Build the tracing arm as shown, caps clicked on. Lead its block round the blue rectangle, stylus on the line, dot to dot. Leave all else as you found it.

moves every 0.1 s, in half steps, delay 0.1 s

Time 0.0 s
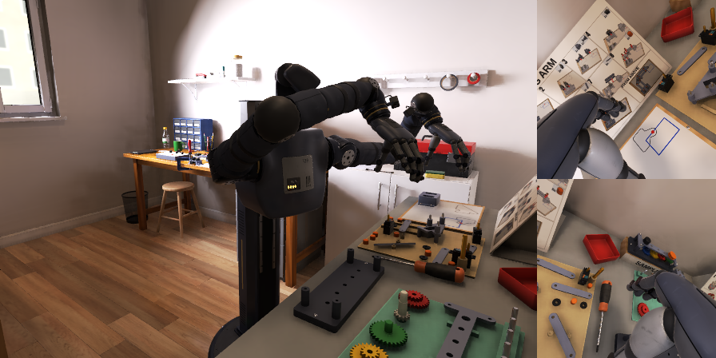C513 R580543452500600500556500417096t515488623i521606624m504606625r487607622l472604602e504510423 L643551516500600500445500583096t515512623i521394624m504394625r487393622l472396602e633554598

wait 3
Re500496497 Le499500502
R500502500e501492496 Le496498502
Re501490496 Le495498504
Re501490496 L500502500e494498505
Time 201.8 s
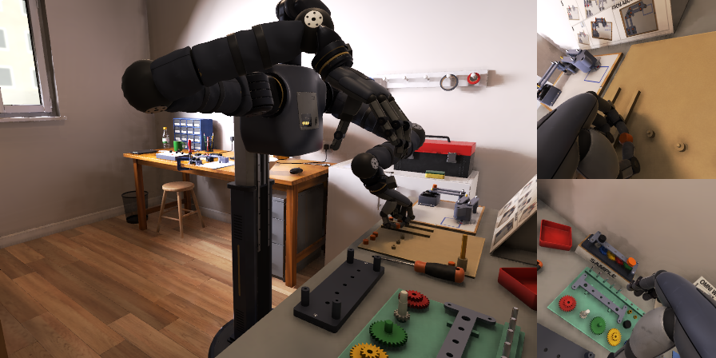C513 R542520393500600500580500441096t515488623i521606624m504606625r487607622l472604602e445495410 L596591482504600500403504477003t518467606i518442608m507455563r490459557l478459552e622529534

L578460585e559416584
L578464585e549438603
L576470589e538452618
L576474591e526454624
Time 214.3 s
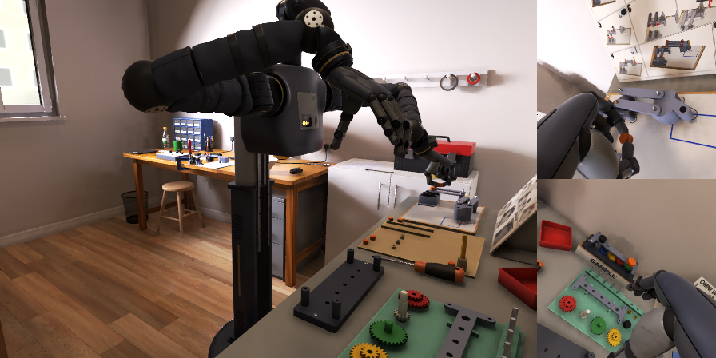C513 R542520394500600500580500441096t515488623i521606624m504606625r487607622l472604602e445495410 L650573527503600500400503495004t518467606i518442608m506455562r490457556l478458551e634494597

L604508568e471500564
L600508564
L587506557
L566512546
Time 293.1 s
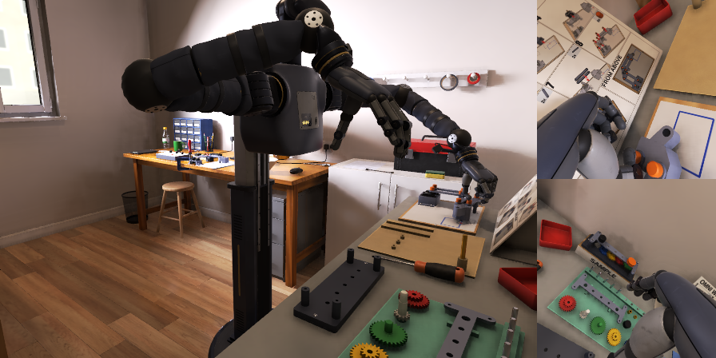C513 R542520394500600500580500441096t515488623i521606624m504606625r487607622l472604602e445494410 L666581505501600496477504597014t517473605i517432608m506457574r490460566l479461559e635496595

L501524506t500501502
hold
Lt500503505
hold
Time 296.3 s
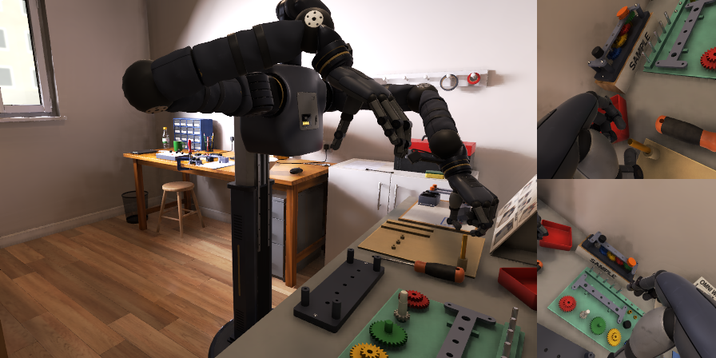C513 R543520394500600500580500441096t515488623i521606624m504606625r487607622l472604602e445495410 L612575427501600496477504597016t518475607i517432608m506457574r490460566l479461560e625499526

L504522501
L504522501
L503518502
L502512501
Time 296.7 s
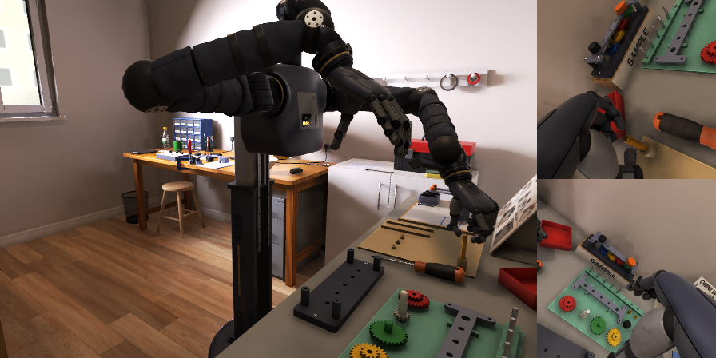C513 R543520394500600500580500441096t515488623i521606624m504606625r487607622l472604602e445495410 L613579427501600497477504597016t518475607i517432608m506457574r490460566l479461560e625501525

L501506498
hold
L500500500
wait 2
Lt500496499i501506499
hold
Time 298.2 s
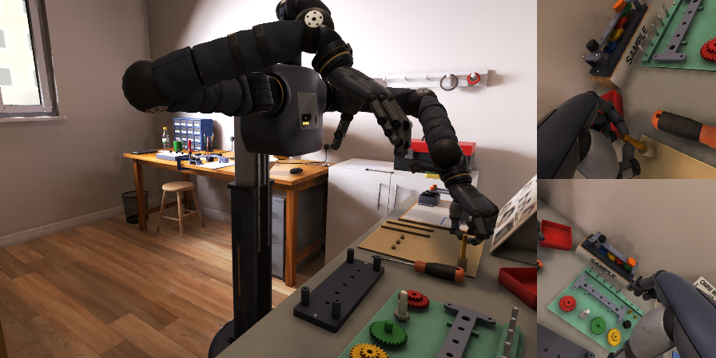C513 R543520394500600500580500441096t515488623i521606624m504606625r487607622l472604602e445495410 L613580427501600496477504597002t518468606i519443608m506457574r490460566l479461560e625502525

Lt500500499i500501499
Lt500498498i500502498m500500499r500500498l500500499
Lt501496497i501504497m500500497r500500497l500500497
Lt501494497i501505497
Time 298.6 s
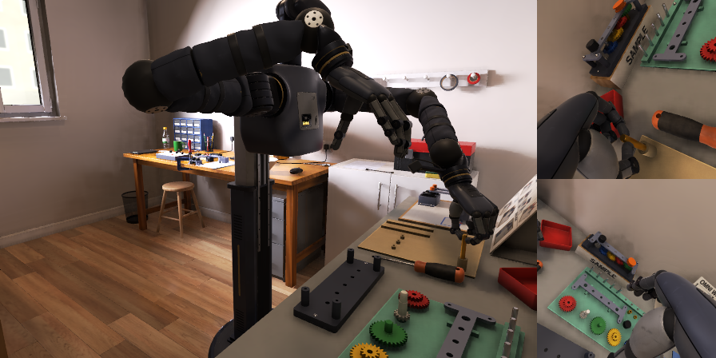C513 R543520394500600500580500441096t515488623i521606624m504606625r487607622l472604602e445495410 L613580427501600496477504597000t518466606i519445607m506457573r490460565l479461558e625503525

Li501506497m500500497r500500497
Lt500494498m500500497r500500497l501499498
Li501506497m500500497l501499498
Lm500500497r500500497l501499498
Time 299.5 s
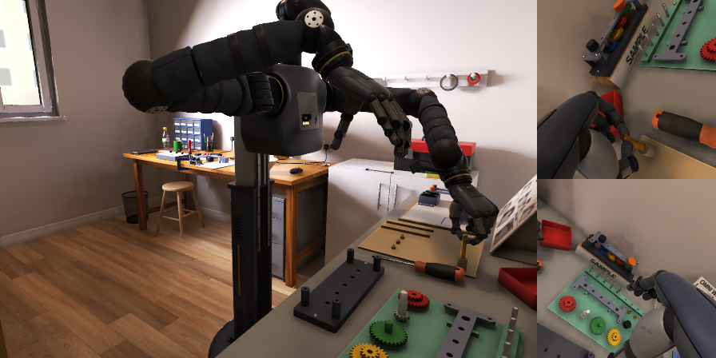C513 R543520394500600500580500441096t515488623i521606624m504606625r487607622l472604602e445495410 L613580427501600496477504597000t517465606i519445608m507457565r490459558l479460553e625502525

L500472500m500499498r499499499l500499499e502474501
L502454501
L506444515
L521446544m500499499r500499499l500499499
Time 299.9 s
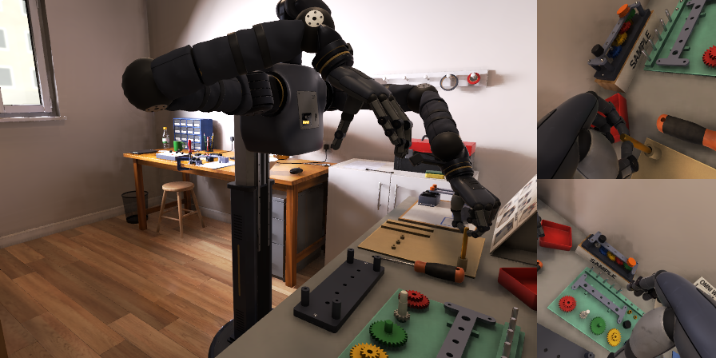C513 R543520394500600500580500441096t515488623i521606624m504606625r487607622l472604602e445494410 L614574427501600496477504597000t517465606i519445608m507456563r490458557l478459552e625498526

L535452572
L544462594e541462592
L549468603500500503500e536466601
L552472603e530472609
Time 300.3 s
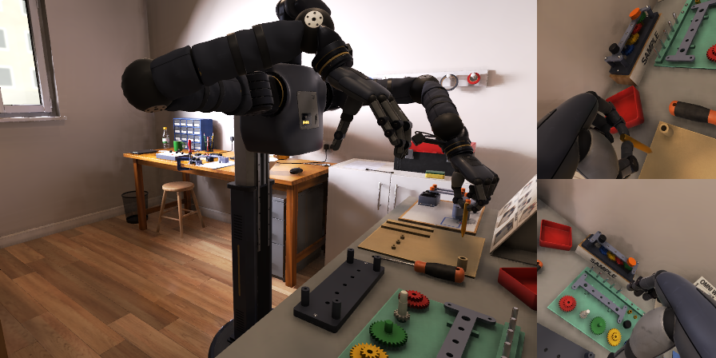C513 R543520394500600500580500441096t515488623i521606624m504606625r487607622l472604602e445495410 L622563444501600496477504597000t517465606i519445608m507455562r490458556l478458551e634488547

L554476600e523482608
L558482602e514484609
L560490606e507492612
L558496608499500502500e499496613
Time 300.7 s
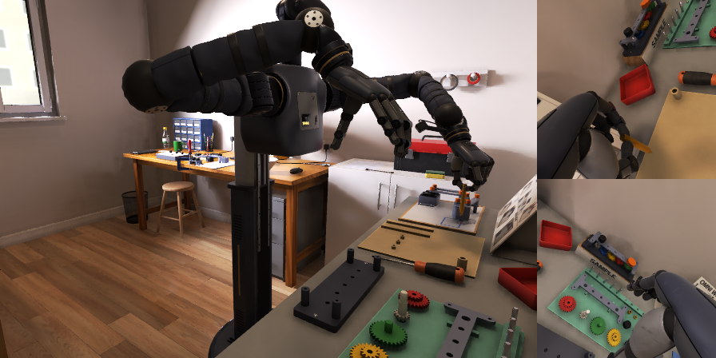C513 R543520394500600500580500441096t515488623i521606624m504606625r487607622l472604602e445495410 L634558467501600496477504597000t517465606i519445608m507455562r490458556l478458551e638485571

L560502606
L560504602
L557508597
L549510588
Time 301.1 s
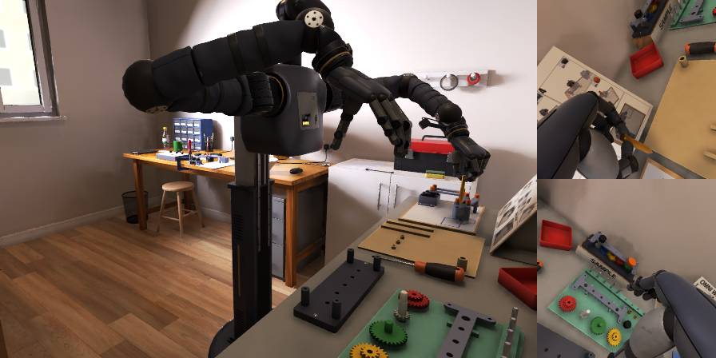C513 R543520394500600500580500441096t515488623i521606624m504606625r487607622l472604602e445495410 L647559490500600495477505597000t517465606i519445608m507455562r490458556l478458551e635487594

L536514571502502501500e483514555
L523520545e490508530
L513524523
L504524508
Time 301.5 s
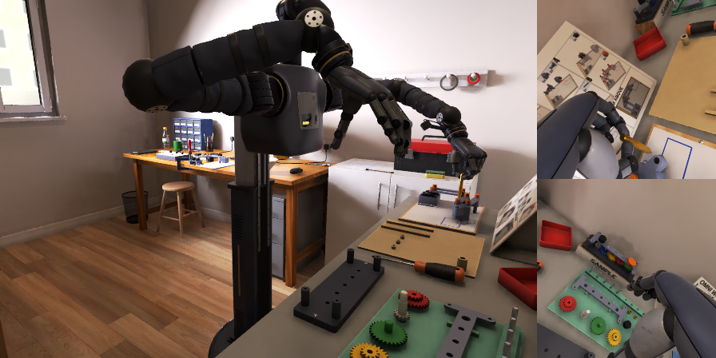C513 R543520394500600500580500441096t515488623i521606624m504606625r487607622l472604602e445495410 L653562503499600495478505597000t517465606i519445608m507455562r490458556l478458551e632489602

L500516500
L500506500
hold
hold
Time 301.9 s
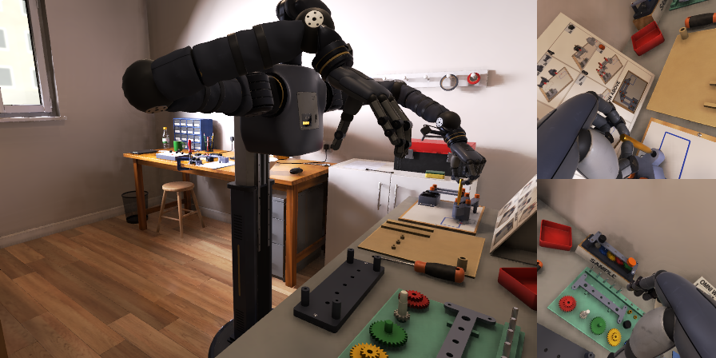C513 R543520394500600500580500441096t515488623i521606624m504606625r487607622l472604602e445495410 L654565504499600495478504597000t517465606i519445608m507455562r490458556l478458551e632491602

hold
L499502502497498500500
L499506504494498501500
L498512506
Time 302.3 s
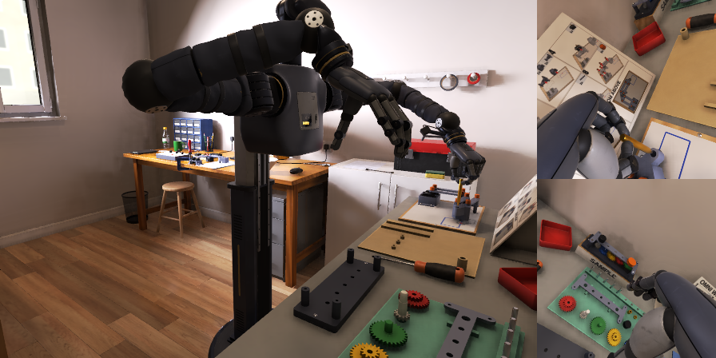C513 R543520394500600500580500441096t515488623i521606624m504606625r487607622l472604602e445495410 L654566504499600494477506597000t517465606i519445608m507455562r490458556l478458551e632491603

L499516504
L499518502
L500516500
L500510500
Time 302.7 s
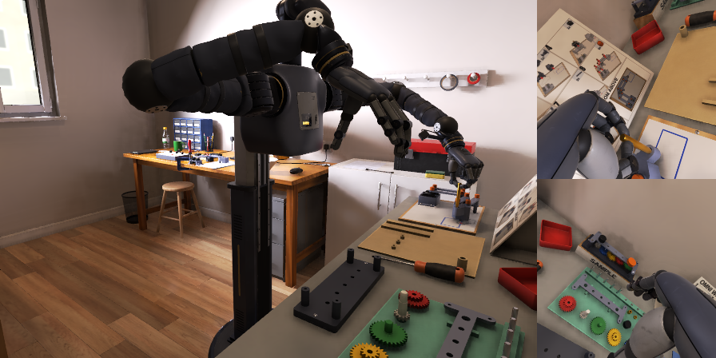C513 R543520394500600500580500441096t515488623i521606624m504606625r487607622l472604602e445495410 L653569505499600493477507597000t517465606i519445608m507455562r490458556l478458551e632492604

hold
hold
hold
L501518498
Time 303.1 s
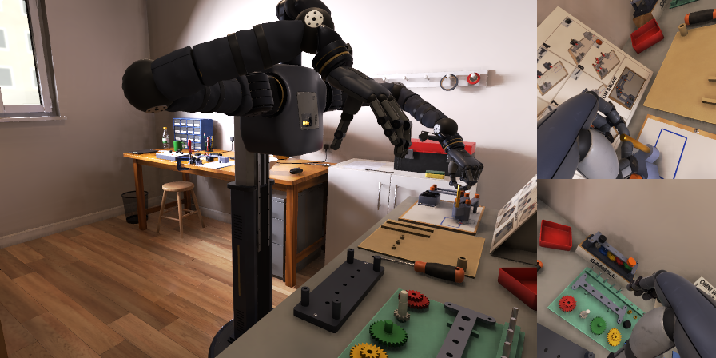C513 R543520394500600500580500441096t515488623i521606624m504606625r487607622l472604602e445495410 L653570505499600493477507597000t517465606i519445608m507455562r490458556l478458551e632493603

L504538498
L504546498500500503500
L504540498e506510482
L503522500
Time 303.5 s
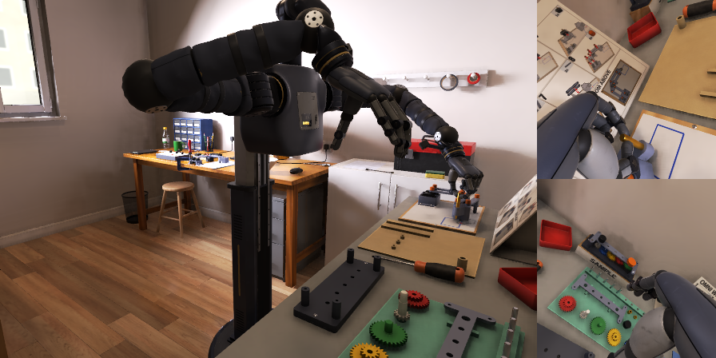C513 R543520394500600500580500441096t515488623i521606624m504606625r487607622l472604602e445495410 L654578505498600493477506597000t517465606i519445608m507455562r490458556l478458551e633496601

hold
L499500502
hold
Lt501496498i501505497r500499500
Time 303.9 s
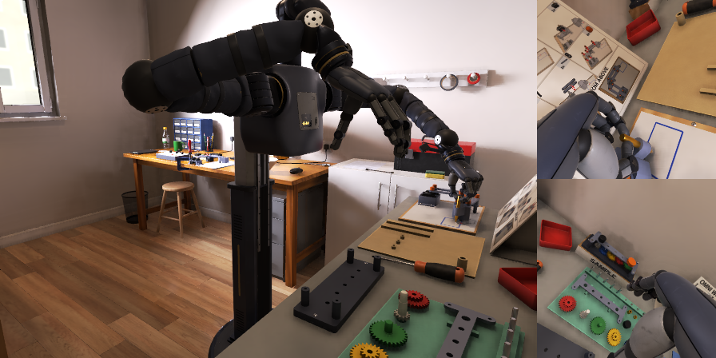C513 R542520394500600500580500441096t515488623i521606624m504606625r487607622l472604602e445495410 L654580505498600493477506597000t517465606i519445608m507455562r490458556l478458551e633496600

Lt500499499i500502499r500499500
Lt500501500i500499500r500501500
Lt500502500i500498500r500501500
Lt500504502i500497500
Lt500505501i499496500
Lt499509501i498489500m500501505r500501502l500502504
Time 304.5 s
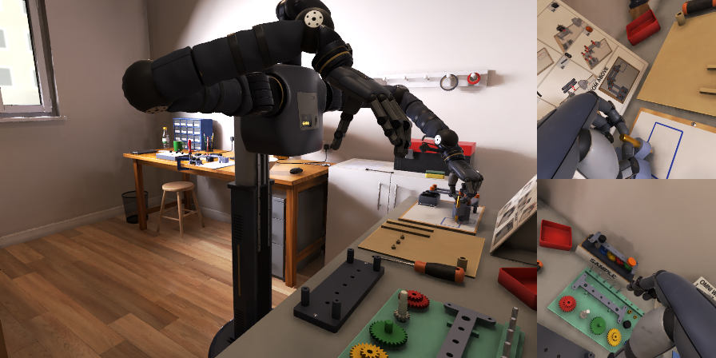C513 R543520394500600500580500441096t515488623i521606624m504606625r487607622l472604602e445495410 L654580505498600493477506597003t517467606i519443608m507455562r490458556l478458551e633496600

L500498500t500506500m500502507r500501506l500501503
Lt500503499i499493500m500501508l501502506
Lm500500506l500500503
L500498500m500500505r500500502l500500503
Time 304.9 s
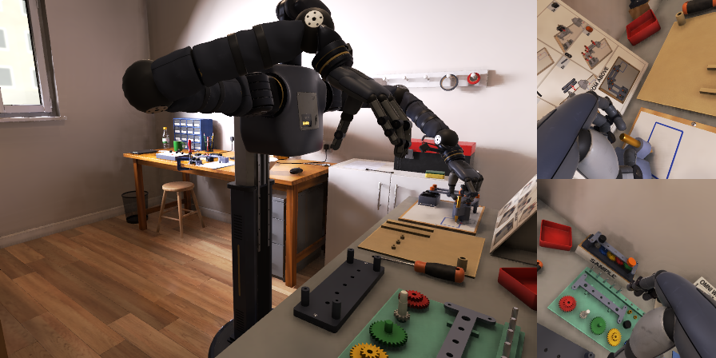C513 R543520394500600500580500441096t515488623i521606624m504606625r487607622l472604602e445495410 L654580505498600493477506597015t517475607i517433608m507457569r490459561l478459554e633496600

L500484500r500500502l500500502
L500470500500498500500
L504466508503482500500r500500502
L509472515504462501500r500500502l500500501
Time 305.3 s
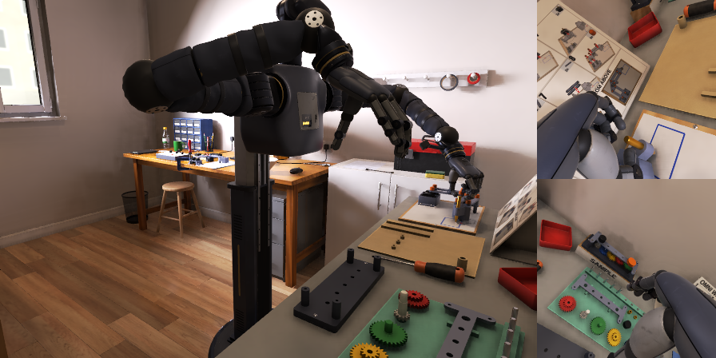C513 R543520394500600500580500441096t515488623i521606624m504606625r487607622l472604602e445495410 L654576505498600493476506597015t517474606i517432608m507457574r490459563l478460558e633495601

L512484517506448499500e494514518
L517496518506438499500r500500502e496524515
L520504520506436499500l501501501e501516498
L518504516506440499500
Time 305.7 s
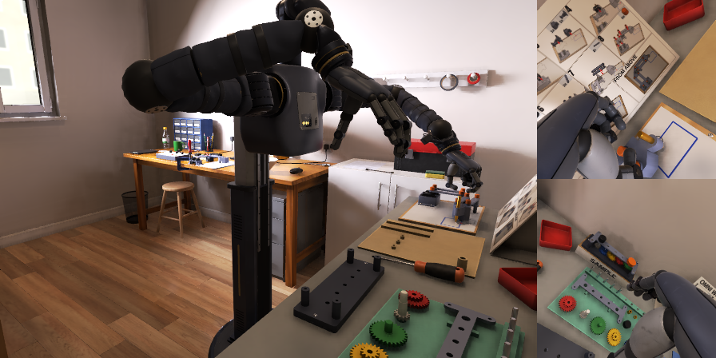C513 R542520394500600500580500441096t515488623i521606624m504606625r487607622l472604602e445495410 L657573509500600497443502582015t517474606i517432608m507457574r490459565l478460559e631496604

L511506511503454500500
L510508507503468500500
L505506506502482501500
hold
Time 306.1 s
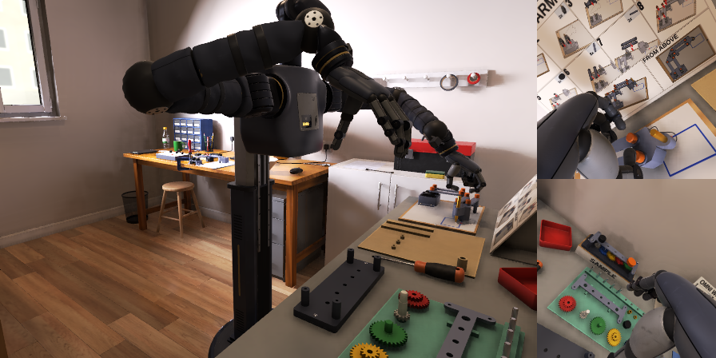C513 R542520394500600500580500441096t515488623i521606624m504606625r487607622l472604602e446495410 L660574512501600500417501555015t517474606i517432608m507457574r490459566l479461560e633498602

L500500500
hold
hold
Lt500501503i500497504m499500503
Lt501509512i500487513m499497518
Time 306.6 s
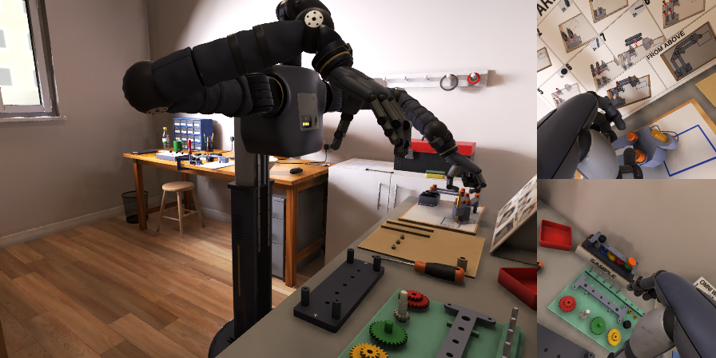C513 R543520394500600500580500441096t515488623i521606624m504606625r487607622l472604602e446495410 L660574512500600499416500554015t517474606i517432608m507457574r490459566l479461560e633498602

Lt500523518i500473517m498482539
Lt499532514i505471512m500449546
Lt498529505i506479504m501445534
Lt498517499i506491500m502456513
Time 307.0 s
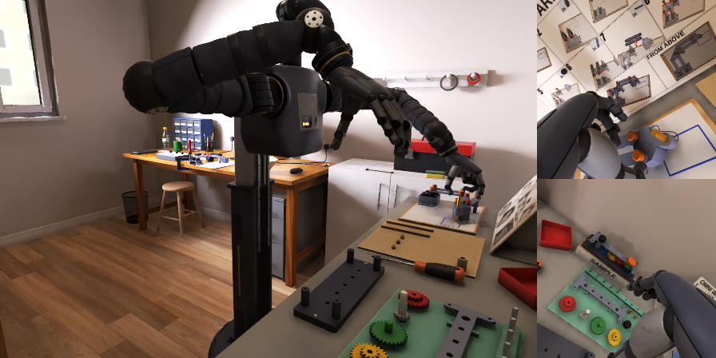C513 R543520394500600500580500441096t515488623i521606624m504606625r487607622l472604602e446495410 L660574512500600499416500555071t517501625i519402625m505427620r490459566l479461560e633498602

Li503494499m501478501
hold
hold
hold
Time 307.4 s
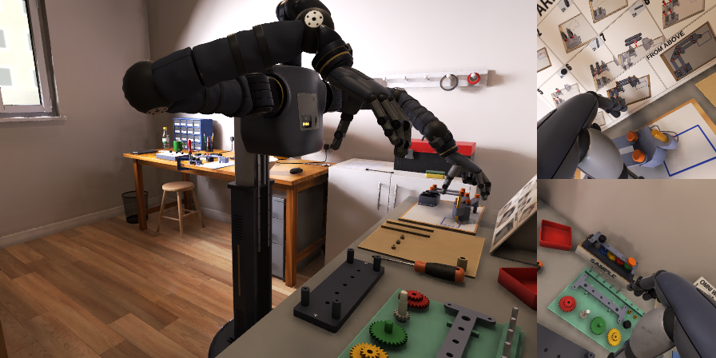C513 R543520394500600500580500441096t515488623i521606624m504606625r487607622l472604602e446495410 L660574512500600499416500555096t516512623i523394624m506395626r490459566l479461560e633498602

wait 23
Lt500492502i500503501m500503500
L501504498t500483502i500512502m500512500
L501518498501502498500i500511501
L501532496t499488500i500512500m500512500
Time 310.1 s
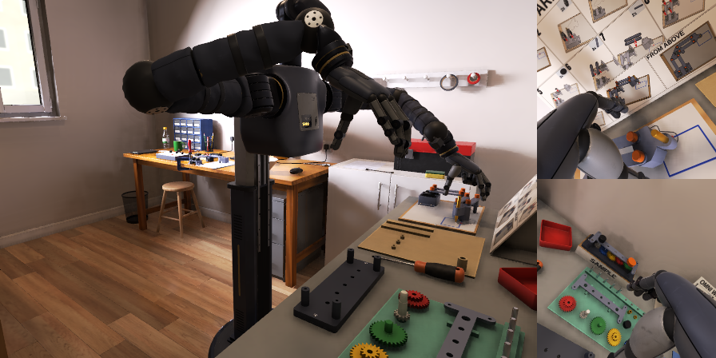C513 R542520394500600500580500441096t515488623i521606624m504606625r487607622l472604602e446495410 L660575512500600500416501555085t516501625i523402626m506401625r490459566l479461560e633498601

L500538497502502501500t499497499i500509499m500510500
L500534500t500498500i500504500m500505500
L499526502t500499500i500504500m500505500
L499516502t500494500i500501500m500501500r500500499
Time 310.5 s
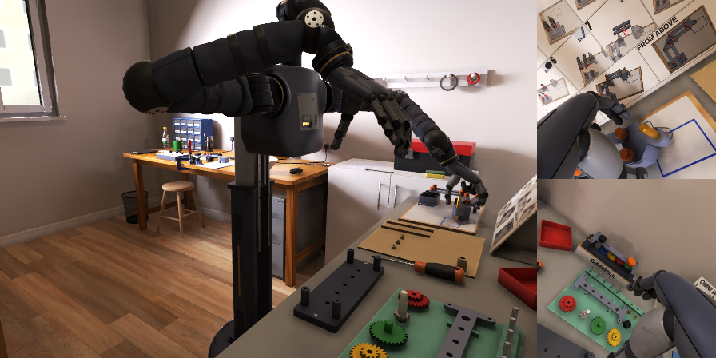C513 R543520394500600500580500441096t515488623i521606624m504606625r487607622l472604602e446495410 L660583511500600501417500556068t515494624i523411625m506411625r490459566l479461560e633502599

Lt500499500i500502500m500502500r500501500
Lt500497500i500501500m500502500r500500499
Lt500502500m500501500r499500500
L500500500
Lt500497500i500504500m500504500
Lt500496500i500505500m500505500
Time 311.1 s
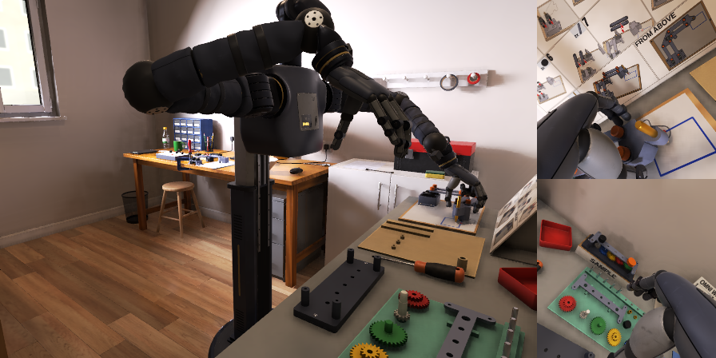C513 R543520394500600500580500441096t515488623i521606624m504606625r487607622l472604602e446495410 L660584511500600501417500556063t515492624i523413625m506414625r490460566l479461560e634503599

Lm500505500r501500500
Lt500496500i500505500m500505500
Lt500496500i500505500m500505500
Lt500496500i500505500m500505500
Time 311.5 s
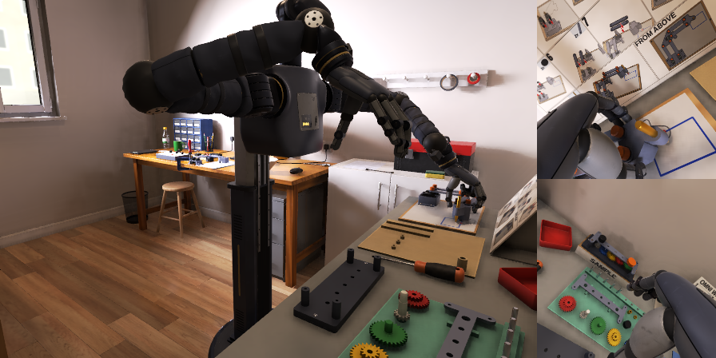C513 R543520394500600500580500441096t515488623i521606624m504606625r487607622l472604602e446495410 L660584511500600501417500556052t515487625i523420625m506420626r490460566l479461560e634503599

Lt500496500i500505500m500505500
Lt500501500i500505500m500501500
Lt500500499i501500500
Lt500491499i500503500m500504499r500500499l500500499
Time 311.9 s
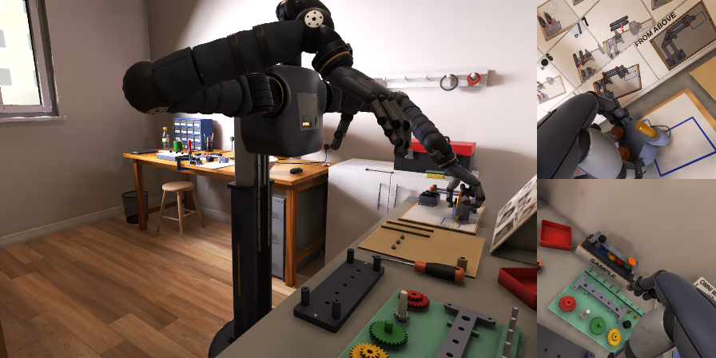C513 R543520394500600500580500441096t515488623i521606624m504606625r487607622l472604602e446495410 L660584511500600501417500556047t515486625i523424626m506423626r490460566l479461560e634503599

Lt501481498i500506499m500508498r500500497l500500497
Lt502477496i499510498m500511497l501500497
Lm500512497r500500497
Lt502478495i499512497m500514496r500500497l501499497
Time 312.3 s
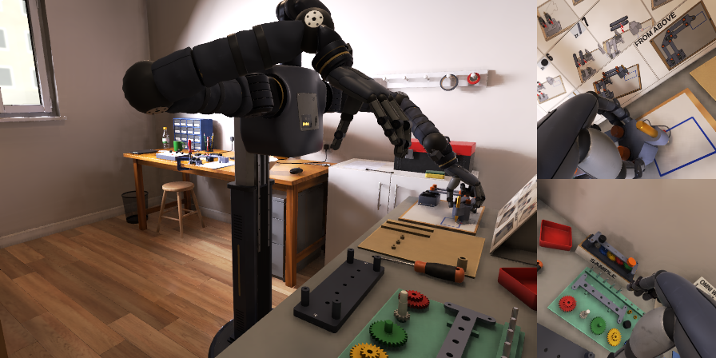C513 R543520394500600500580500441096t515488623i521606624m504606625r487607622l472604602e446495410 L660584511500600501417500556045t515484624i524424626m506423626r491460564l479461557e634503599

Li499512498
Lr499500497
Lr499500497l500500498
hold
